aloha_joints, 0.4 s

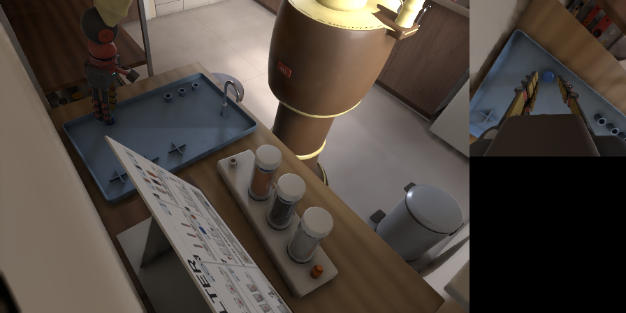R joints 12 52 29 63 -12 28 45, 732 -180 57, 11 -13 -99, -73 -68 0, 44. Torso joints 379. Base. Camera 873 583 720, -42 -48 -77, -81 58 8
[0.216, 0.902, 0.506, 1.103, -0.206, 0.495, 0.777, 0.33, 0.379, 0.000, 0.000, 0.000]

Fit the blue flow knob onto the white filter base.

[0.219, 0.956, 0.503, 1.064, -0.210, 0.481, 0.778, 0.33, 0.379, 0.000, 0.000, 0.000]
